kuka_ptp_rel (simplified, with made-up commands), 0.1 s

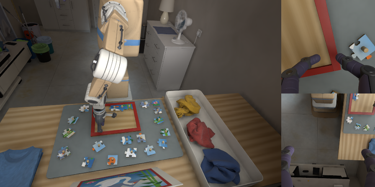R joints 164 -19 -132 72 7 83 147, 279 54 616, 0 0 -100, 0 100 0, 126, tips 0 -74 146, 0 74 147. L joints 41 83 -108 111 -25 -25 2, 120 471 74, 0 0 -100, 20 98 0, 28, tips 0 23 146, 0 -22 147. Torso joints 669. Base. Camera 59 970 805, -21 -71 -68, -98 19 10

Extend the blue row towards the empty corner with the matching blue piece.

L: PTP_REL {A1 0.53, A2 0.49, A3 0.50, A4 -2.28, A5 -0.50, A6 2.43, A7 -4.91}
